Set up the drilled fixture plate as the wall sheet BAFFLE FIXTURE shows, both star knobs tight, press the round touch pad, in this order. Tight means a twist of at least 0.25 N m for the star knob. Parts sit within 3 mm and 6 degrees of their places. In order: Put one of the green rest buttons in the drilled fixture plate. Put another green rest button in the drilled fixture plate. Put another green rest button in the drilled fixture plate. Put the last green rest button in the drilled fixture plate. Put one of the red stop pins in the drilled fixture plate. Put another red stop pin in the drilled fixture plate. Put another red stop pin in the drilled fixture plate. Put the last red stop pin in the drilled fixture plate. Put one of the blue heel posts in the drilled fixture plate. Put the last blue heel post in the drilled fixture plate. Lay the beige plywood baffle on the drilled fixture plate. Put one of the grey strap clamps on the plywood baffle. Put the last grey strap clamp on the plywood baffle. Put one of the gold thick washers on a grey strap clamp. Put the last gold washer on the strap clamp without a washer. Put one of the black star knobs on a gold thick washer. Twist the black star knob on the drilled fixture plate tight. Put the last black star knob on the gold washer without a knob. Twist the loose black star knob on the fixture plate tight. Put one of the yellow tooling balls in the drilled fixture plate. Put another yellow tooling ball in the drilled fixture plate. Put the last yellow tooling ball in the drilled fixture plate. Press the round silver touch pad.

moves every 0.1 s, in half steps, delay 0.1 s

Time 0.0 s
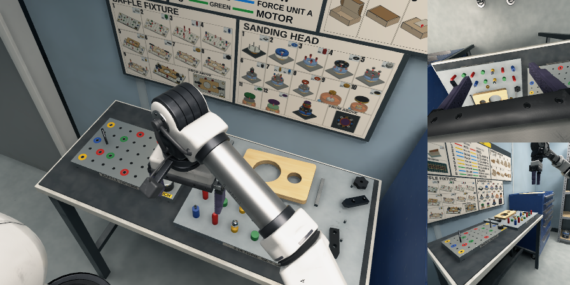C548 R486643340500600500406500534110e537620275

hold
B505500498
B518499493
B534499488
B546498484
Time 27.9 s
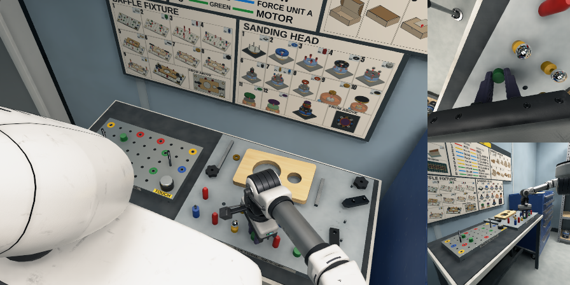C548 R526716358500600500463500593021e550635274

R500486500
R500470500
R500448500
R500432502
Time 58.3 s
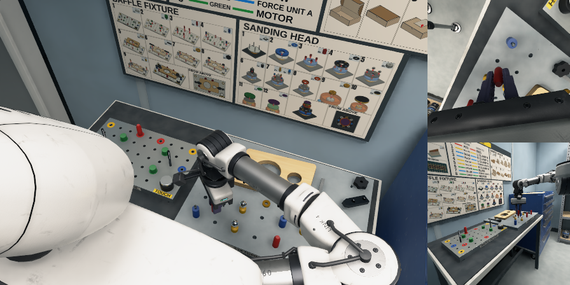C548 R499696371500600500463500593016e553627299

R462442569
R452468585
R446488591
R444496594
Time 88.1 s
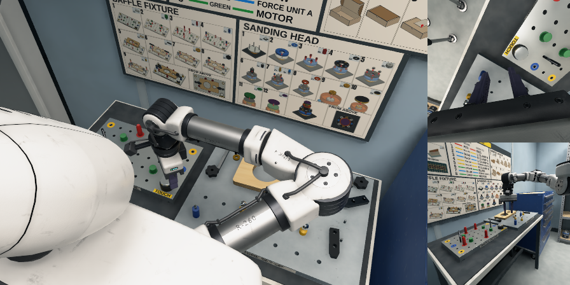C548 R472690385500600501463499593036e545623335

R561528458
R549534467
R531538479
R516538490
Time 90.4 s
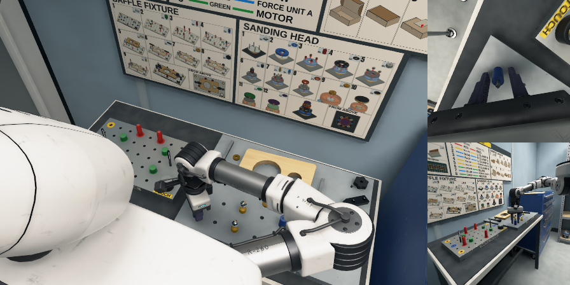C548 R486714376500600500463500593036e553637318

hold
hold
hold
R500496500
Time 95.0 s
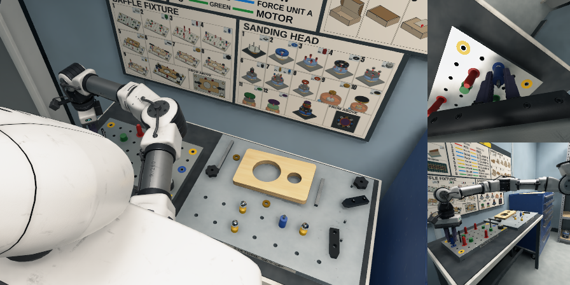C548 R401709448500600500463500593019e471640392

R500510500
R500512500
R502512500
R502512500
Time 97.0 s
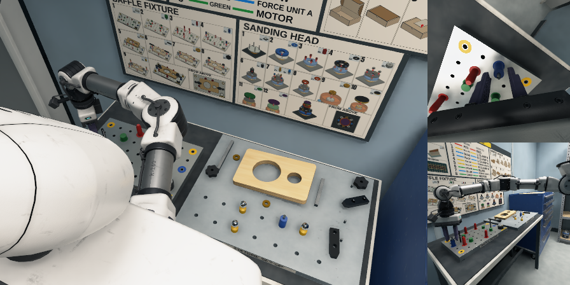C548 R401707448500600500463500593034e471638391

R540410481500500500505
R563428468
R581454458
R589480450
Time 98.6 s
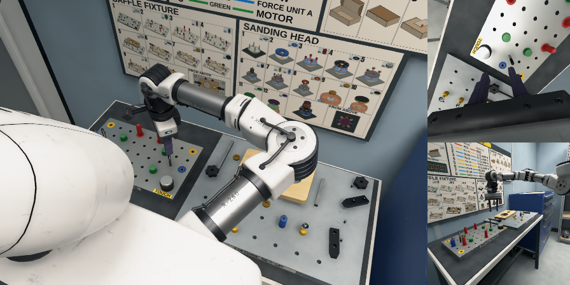C548 R468685410500600501464500593036e536622350

R597502449
R597502447
R599500447
R599498447
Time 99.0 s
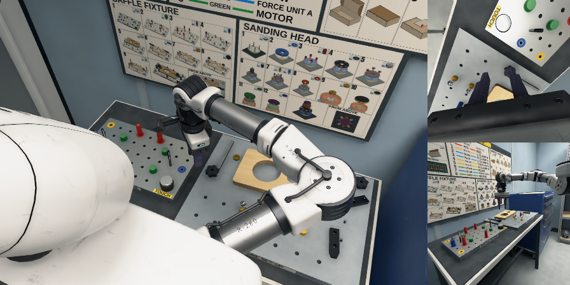C548 R488685399500600500463500593036e547623330

R597498447
R595498445
R593500445
R593500449
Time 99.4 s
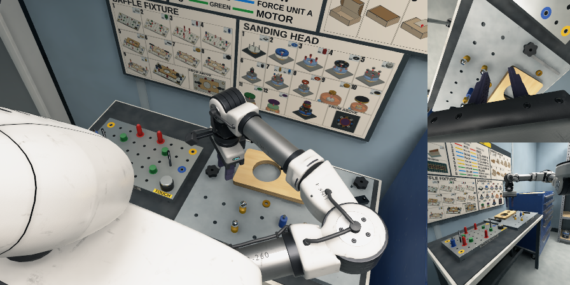C548 R509684388500600500464500593036e552626308

R593500451
R593500447
R591508446
R587520450
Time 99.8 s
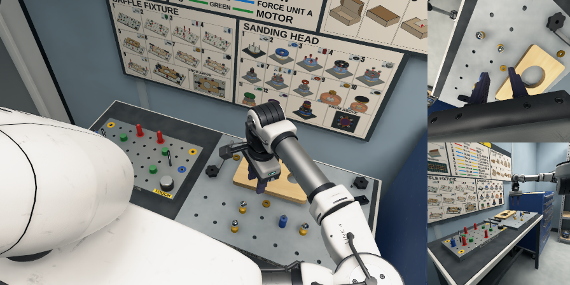C548 R528684377500600500463500593036e552629289

R573536458
R551552471
R532558483
R516552492
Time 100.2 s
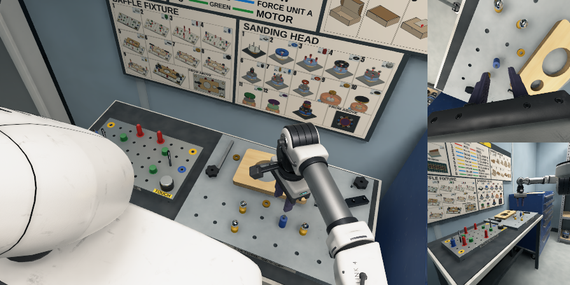C548 R543691368500600500464500593036e551635278

R506542498
R500530500
R500518500
R500508500
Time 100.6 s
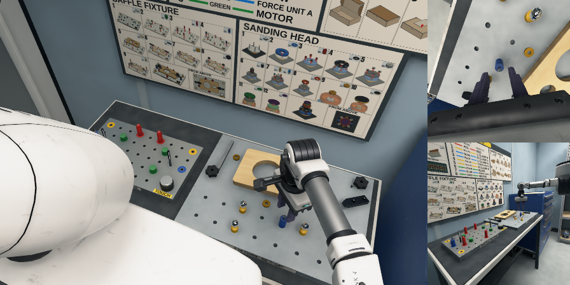C548 R545701367500600500464500593036e551639277

hold
hold
hold
R500514504
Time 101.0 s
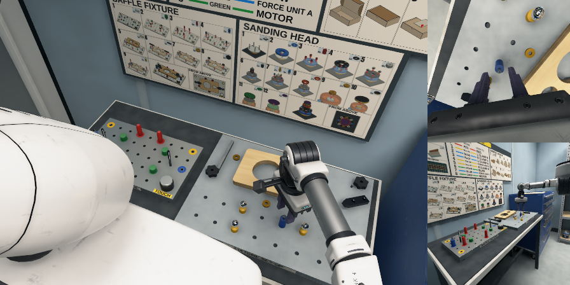C548 R545702367500600500464500593036e551640277

R500532506
R500544506
R500546502
R498538500
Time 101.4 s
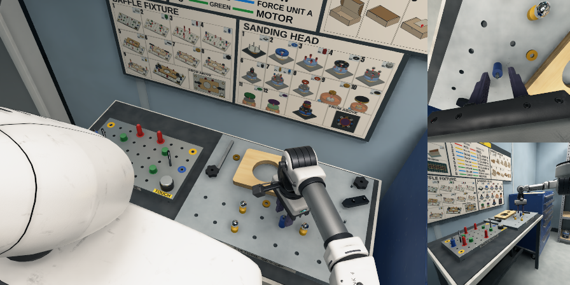C548 R545709368500600500464500593036e552642278

R500528500
R500514500
hold
hold
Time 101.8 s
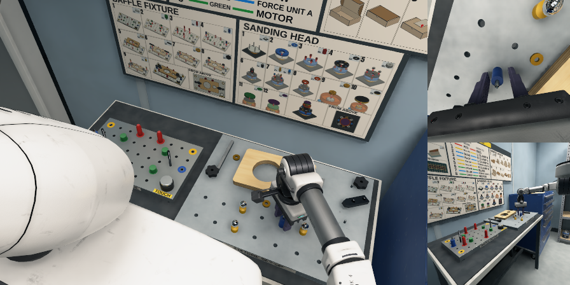C548 R545713368500600500464500593036e552645278

R500500500500500500472
hold
hold
hold
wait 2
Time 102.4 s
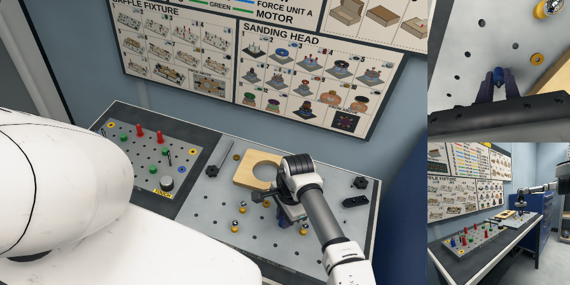C548 R545713368500600500464500593020e552645278

R500498502
R500484502
R500468502
R494446504
R484432510
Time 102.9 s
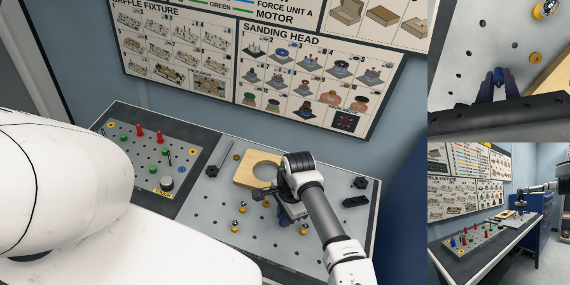C548 R545711368500600499464501593019e552643278

R461432525
R437442542
R419460556
R412476560
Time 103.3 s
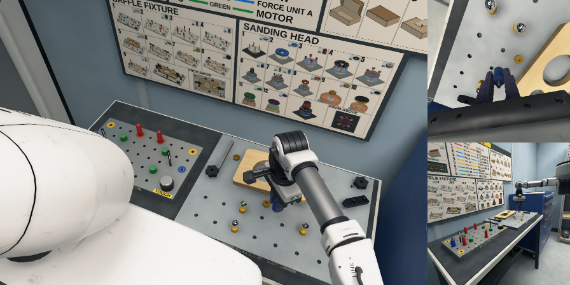C548 R538697373500600500464500593019e553636284

R410488562
R412496562
R410500562
R408502563
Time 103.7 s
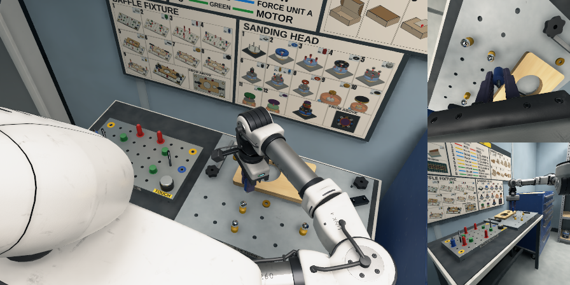C548 R519694386501600500464500593019e554633302

R408498561
R408498561
R410500560
R410504560
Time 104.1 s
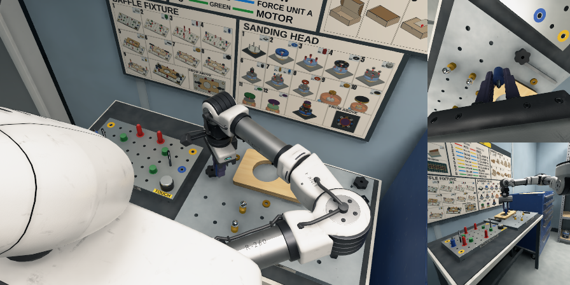C548 R500694399500600500464501593019e551631324

R413510556
R419516550
R431526542
R447534533
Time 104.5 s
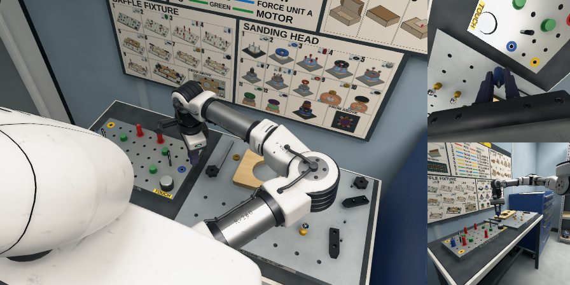C548 R484696409500600499464501593019e543632344

R467538523
R482538512
R492532506
R500524502
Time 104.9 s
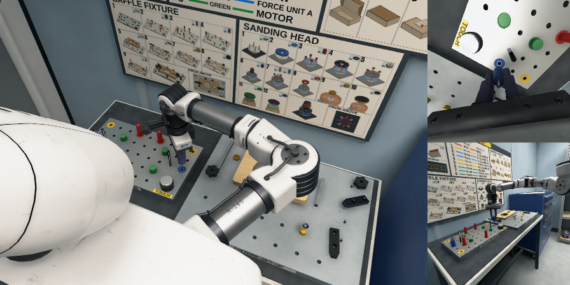C548 R474704416500600500464500593019e538636353

hold
hold
R500500500
R500500500
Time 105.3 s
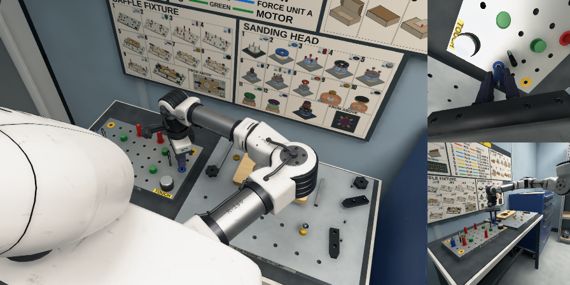C548 R474707416500600500464500593019e538637353

hold
R500502500
R500506500
R502510500
R502510498
R500510498
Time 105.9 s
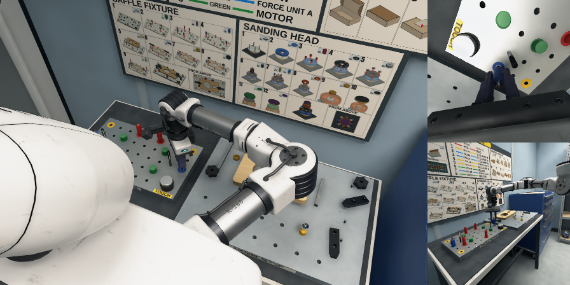C548 R474708416500600500464500593019e538638354

R498512498
R500512500
R500510500
R500510500
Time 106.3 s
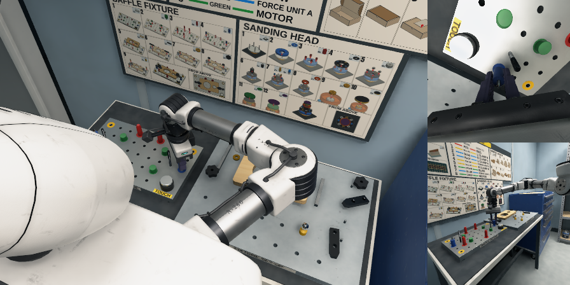C548 R474711416500600500464500593019e538639354

R500512498
hold
hold
R500502498500500500515
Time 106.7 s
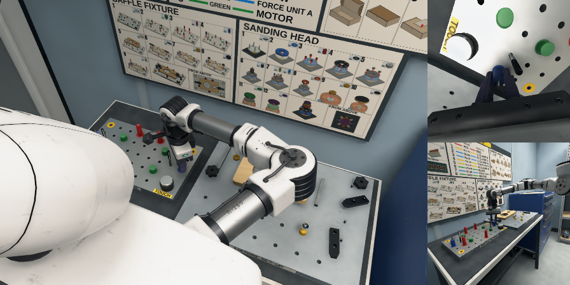C548 R474713416500600500464500593019e538640354

hold
hold
hold
hold
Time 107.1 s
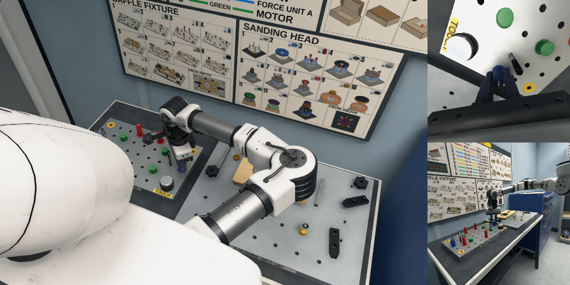C548 R474713416500600501464499593023e538640354

hold
hold
R500488500
R502474500
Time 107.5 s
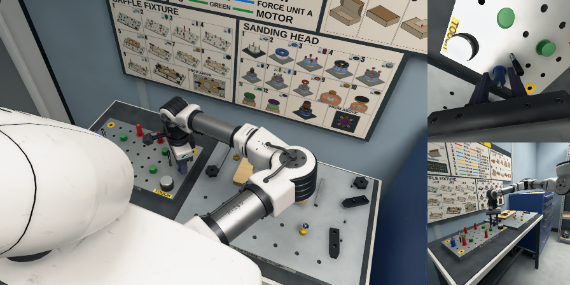C548 R474713416500600500464500593034e538640354

R502450500
R502430500
R518416500500494500500
R540414497498486500505e515470470
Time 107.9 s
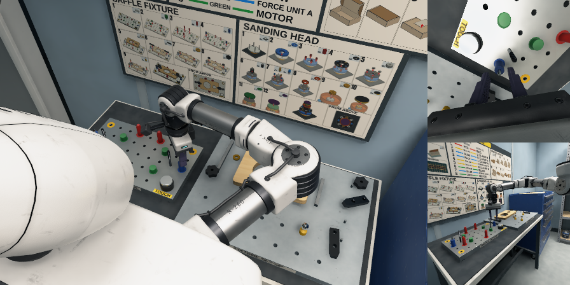C548 R474703416500600501464500593034e538635352

R568432490498478500500
R592460486500474500500
R606484485500470500500
R610494487500468500505
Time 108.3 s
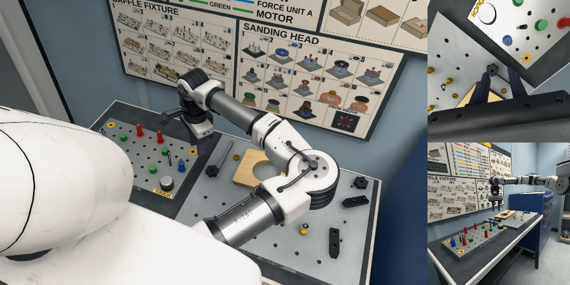C548 R490689413500600501449500586039e543631343

R610500487500468498497
R612502485500468498500
R612502483500466500500
R612500483500466500500
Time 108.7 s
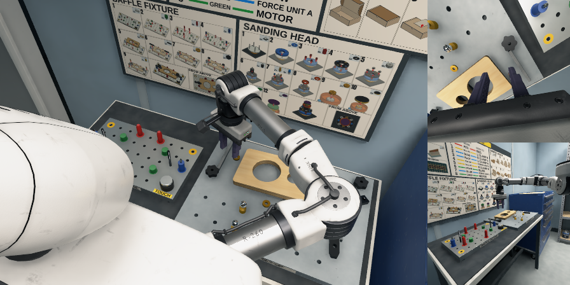C548 R513689410500600501430500571036e550633329

R610502483500468498500
R608504483500470498500
R604514485498472500500
R596526487498474500500
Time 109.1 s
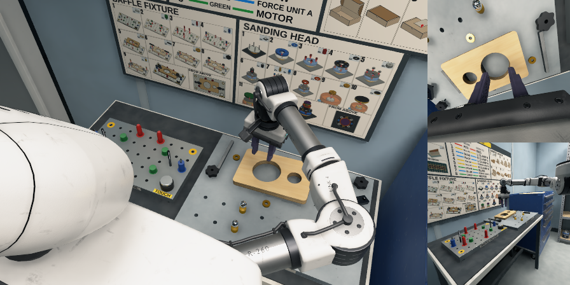C548 R536689407500600501415500553036e553635319

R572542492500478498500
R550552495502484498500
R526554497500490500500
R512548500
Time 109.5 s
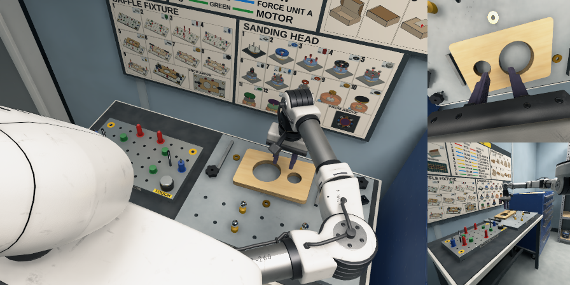C548 R550699405500600500409500541036e554640315

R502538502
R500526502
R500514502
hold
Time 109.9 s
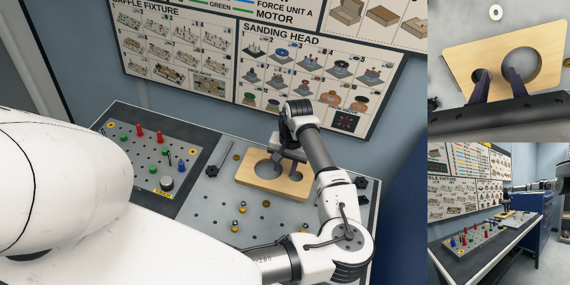C548 R551705405500600500408500540036e554644315

hold
hold
R508500508498500494500
R516500518496500488500
R523502521496500486500
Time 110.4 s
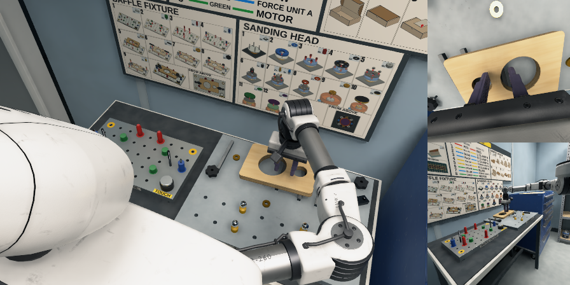C548 R552706406502600499408503540036e554644316

R527506519496500488500
R520516513496500492500
R512526506
R504528500
